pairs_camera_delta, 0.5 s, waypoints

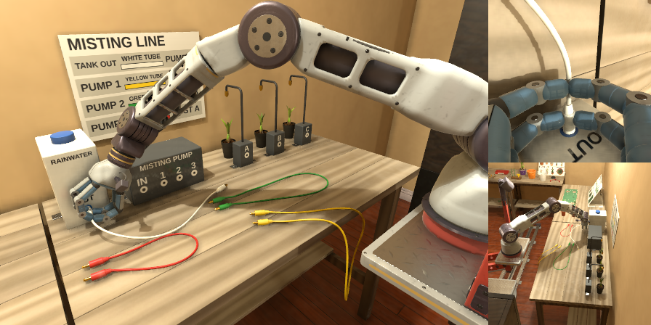R -375 132 694, -48 87 2, -63 -34 -70, 0, tips 18 -7 131, 18 6 132, -18 11 130, -18 -13 131. Base. Camera 443, -2 -91 -42

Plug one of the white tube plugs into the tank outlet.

position x=+2 y=+0 z=-3 rotation rx=+0.1 ry=+0.0 rz=+0.0 grip=+28 thumb thumb_x=+0 thumb_y=-15 thumb_z=-1 index index_x=+0 index_y=+17 index_z=-1 middle middle_x=+0 middle_y=+12 middle_z=+0 ring ring_x=+0 ring_y=-8 ring_z=-1 | base forward=+0 left=+0 turn_left=+0.0
